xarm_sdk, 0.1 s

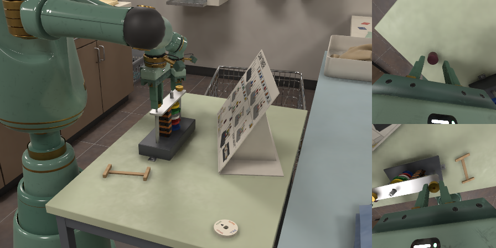R 359 -161 177, 0 1 -100, -55 -83 -1, 25. L 496 213 48, 0 0 -100, 14 -99 0, 46. Base. Camera 189 -1278 662, 20 87 -44, 97 -23 0
right.set_servo_cartesian([359.1, -160.8, 176.5, -179.7, 0.1, -33.6])
right.set_gripper_position(197)
left.set_servo_cartesian([496.0, 213.1, 47.9, 180.0, -0.1, 7.9])
left.set_gripper_position(352)
base.move(0.0, 0.0, 0.0)

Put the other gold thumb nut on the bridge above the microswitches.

right.set_servo_cartesian([359.5, -160.8, 174.1, -179.7, 0.1, -33.6])
right.set_gripper_position(91)
left.set_servo_cartesian([496.1, 212.9, 47.8, 180.0, -0.1, 7.8])
base.move(0.1, -0.1, 0.0)
